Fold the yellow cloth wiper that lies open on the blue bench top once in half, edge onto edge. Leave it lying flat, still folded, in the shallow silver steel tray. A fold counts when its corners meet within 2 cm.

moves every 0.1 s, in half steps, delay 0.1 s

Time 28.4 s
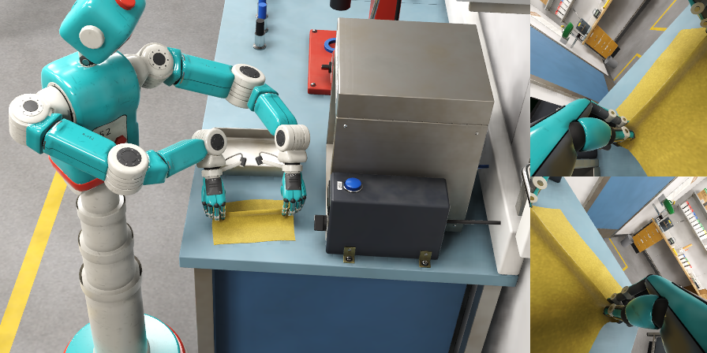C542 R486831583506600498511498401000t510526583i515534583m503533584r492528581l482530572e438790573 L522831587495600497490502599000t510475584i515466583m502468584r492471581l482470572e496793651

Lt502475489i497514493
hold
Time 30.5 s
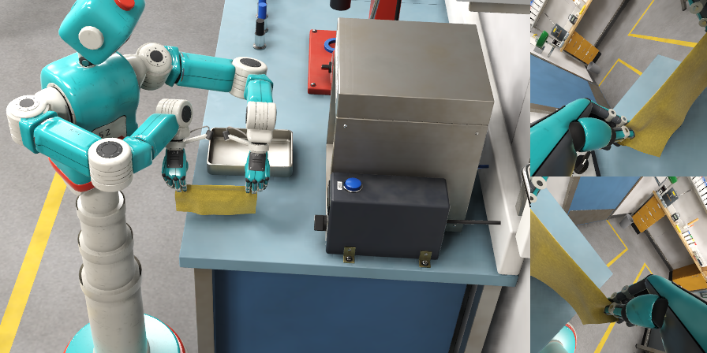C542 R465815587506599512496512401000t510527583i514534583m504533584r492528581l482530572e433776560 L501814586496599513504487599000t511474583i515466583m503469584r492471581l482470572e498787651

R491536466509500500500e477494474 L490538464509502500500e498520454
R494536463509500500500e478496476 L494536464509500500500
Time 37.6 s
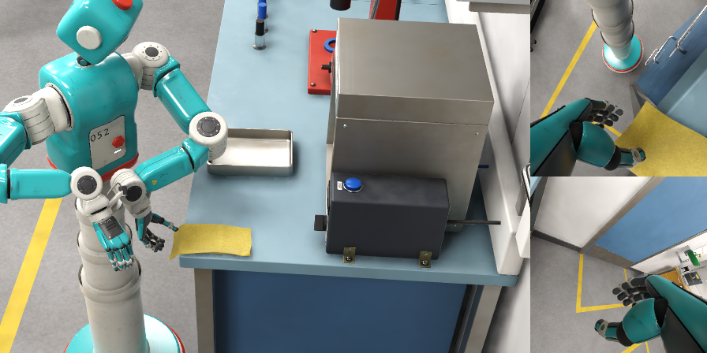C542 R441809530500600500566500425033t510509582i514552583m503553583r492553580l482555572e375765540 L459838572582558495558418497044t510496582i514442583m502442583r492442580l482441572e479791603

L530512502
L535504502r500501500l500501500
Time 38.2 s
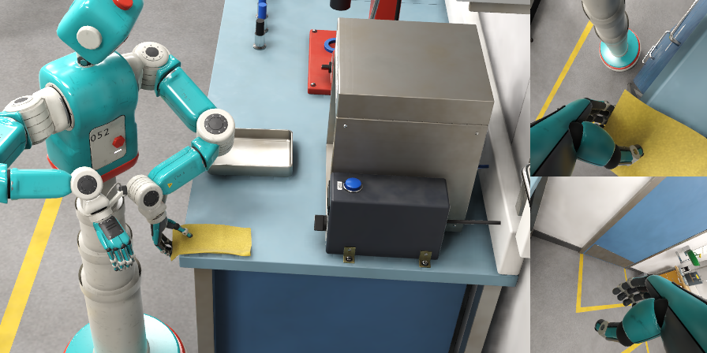C542 R441809530500600500566500425033t510509582i514552583m503553583r492553580l482555572e375765540 L466840571581558495558418497038t510492582i514445583m502445583r492445581l482444572e483791606

L499496503t500495500m500501500r500505500l500505500
L499496503t500497500i500504500m500504500r500502500l500502500
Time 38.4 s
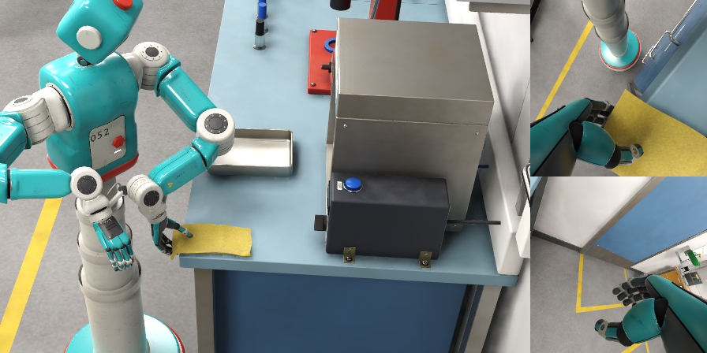C542 R441809530500600500566500425033t510509582i514552583m503553583r492553580l481555572e375765540 L466839571581558495558418497036t510492582i514446583m502446583r492447581l482446572e483791606

L499496503t500495499m500502500r500505500l500505500
L499494503t500498500i500504500m500505500r500502500l500502500
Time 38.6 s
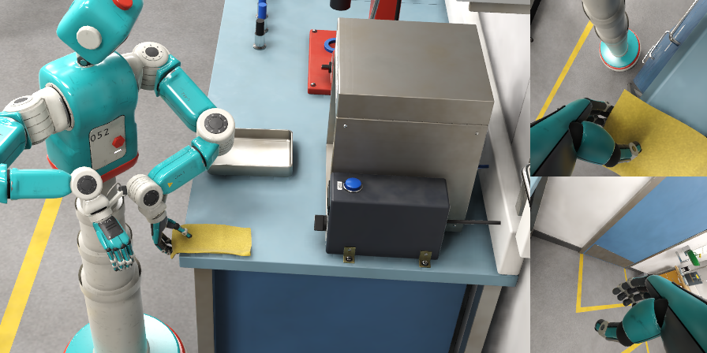C542 R441809530500600500566500425033t510509582i514552583m503553583r492553580l482555572e375765540 L466839571581558495558418497031t510489582i514448583m503447583r492449581l482448572e483791606

L497494504t500495499m500501500r500504500l500504500
Lt501490498i500505499m500502499r500503500l500503500
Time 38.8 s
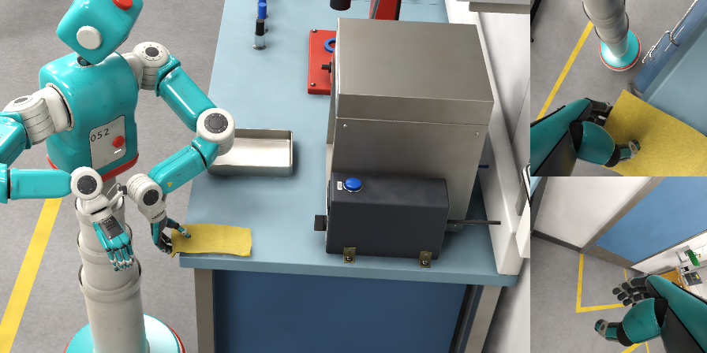C542 R441809530500600500566500425033t510509582i514552583m503553583r492553580l482555572e375765540 L465839571581558495558418497026t510487582i514451583m503450583r492451581l482450572e483790606

L499496503t500498500i500502500m500501500r500505500l500505500
L499496503t500494499i500505499m500503500
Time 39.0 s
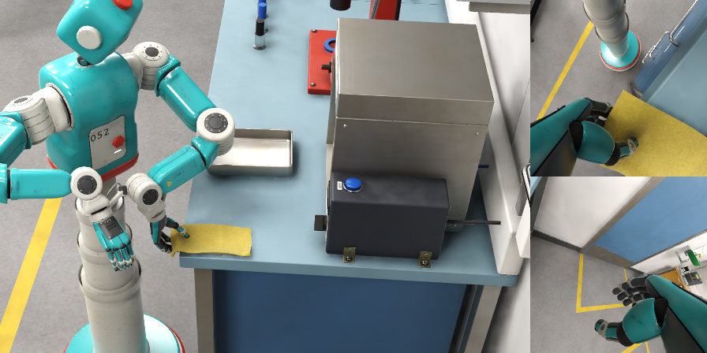C542 R441809530500600500566500425033t510509582i514552583m503553583r492553580l482555572e375765540 L465838571581558495558418497019t510481581i514453582m503450582r492454581l482453572e483790606

L497494504t501490497i500507498m500505499r500503500l500503500
Lt501485495i499509498m500506499r500503500l500502500
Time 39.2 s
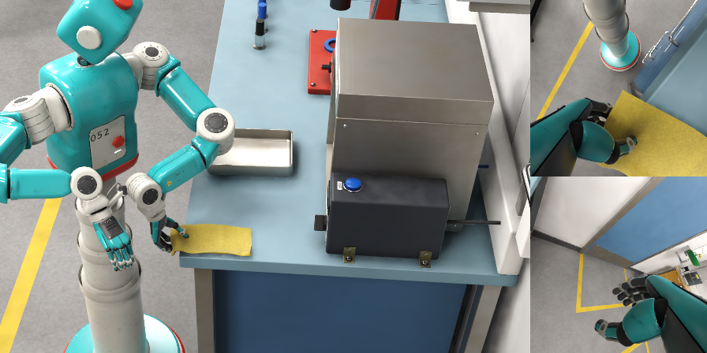C542 R441809530500600500566500425033t510509582i514552583m503553583r492553580l482555572e375765540 L465838571581558495558418497018t510481581i514454582m503452582r492456581l482455572e483790606

Li499507499m500505499l500502500
L499496503t501492497i500505499m500504499r500503500l500503500
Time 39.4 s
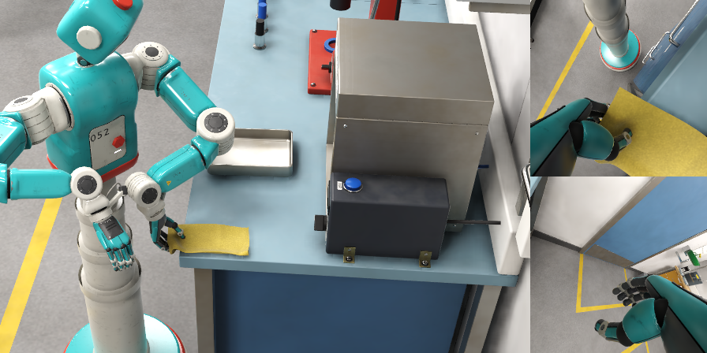C542 R441809530500600500566500425033t510509582i514552583m503553583r492553580l482555572e375765540 L465838571582558495558418497004t511472579i514460581m503455581r492457581l482456572e483790605

L497496504t500496500m500503500r500503500l500503500
Lt500501501i500501500m500501500r500503500l500503500
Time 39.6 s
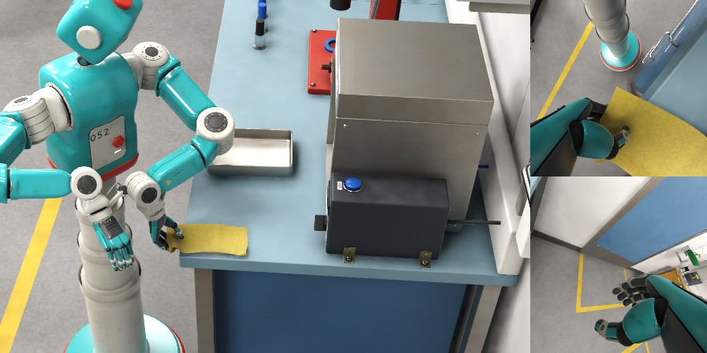C542 R441809530500600500566500425033t510509582i514552583m503553583r492553580l482555572e375765540 L465837571582558495558418497001t511470578i514461581m503458581r492459581l482458572e483790605

L497498504t500499501i500503500m500501501r500503500l500503500
Lt500497499i500504499m500502500
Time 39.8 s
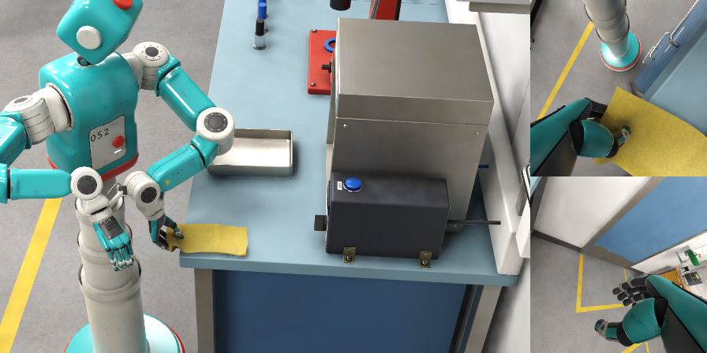C542 R441809530500600500566500425033t510509582i514552583m503553583r492553580l481555572e375765540 L464837571581558495558418497001t511471579i514461582m503458581r492461581l482460572e483790605

L497498504t500495498i500505499r500502500l500502500
L497496504t501493497i500506498m500503499r500502500l500502500
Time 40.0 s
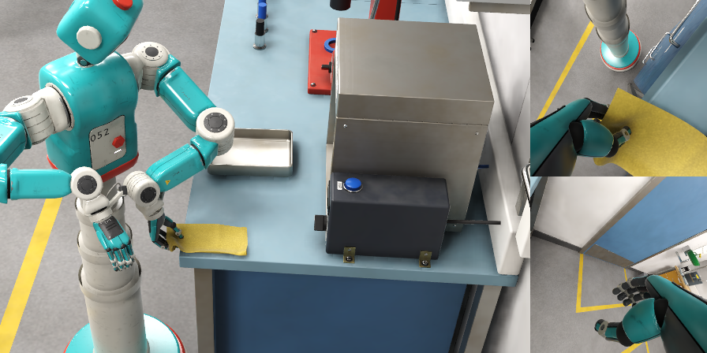C542 R441809530500600500566500425033t510509582i514552583m503553583r492553580l482555572e375765540 L464837571582558495558418497000t511471579i514461582m503460582r492462581l482461572e482790605

Lt501492496i499507497m500503499
Lt501491496i499508497r500502500
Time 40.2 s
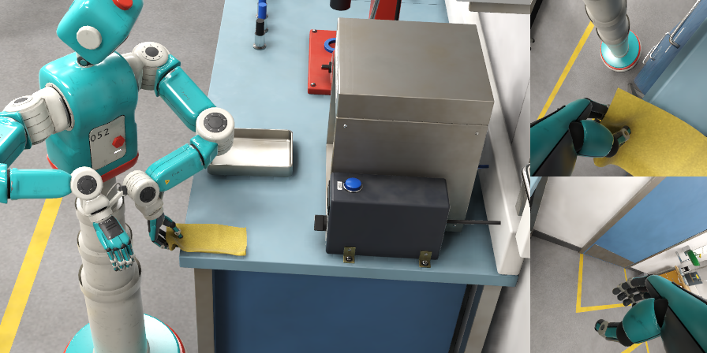C542 R441809530500600500566500425033t510509582i514552583m503553583r492553580l482555572e375765540 L464837571581558495558418497000t511470579i514461582m503461581r492463581l481462572e482790605

L499496503l500501500
L499494503
